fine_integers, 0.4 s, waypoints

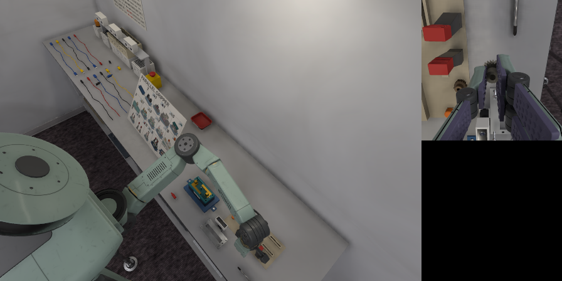R 492 -392 115, 0 -1 -100, -99 12 0, 10. Base. Camera 232 -424 1094, 45 39 -81, 68 -73 3
49176,-39236,11462,20869,-23451,105,970,0,0,0

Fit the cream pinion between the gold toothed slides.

49837,-37098,15093,20953,-23402,-1,0,-17,-29,-1
